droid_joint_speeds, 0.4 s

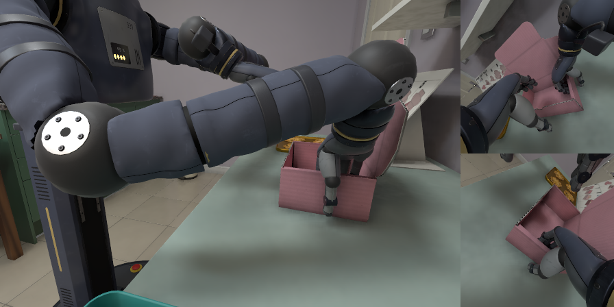R joints 46 18 -32 74 66 -92 -60, 575 -115 825, 0 -7 -100, 0 100 -7, 36, tips 15 21 124, 22 72 126, 4 72 125, -12 73 122, -28 75 109. L joints 74 7 -87 114 23 -115 100, 480 -45 945, 28 5 -96, -94 -17 -29, 93, tips 15 7 124, 21 -101 125, 4 -101 126, -12 -101 122, -27 -100 104. Torso joints 655. Base. Camera 496 -507 1011, -22 94 -27, 97 24 1

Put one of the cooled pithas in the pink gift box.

[0.06, 0.03, 0.04, 0.17, 0.05, -0.15, 0.16, 0.62, 0.000, 0.000, 0.000, 0.000, 0.000, 0.000, 0.000, 0.000, 0.000, 0.000, 0.000, 0.000, 0.000, 0.000, 0.000, 0.49, 0.61, -0.22, 0.37, 0.62, 0.33, 0.30, 0.00, -0.002, 0.003, 0.000, 0.000, -0.005, 0.001, 0.000, 0.000, 0.000, 0.000, -0.010, 0.001, 0.000, 0.000, 0.000, -0.013, 0.000, 0.000, 0.000]
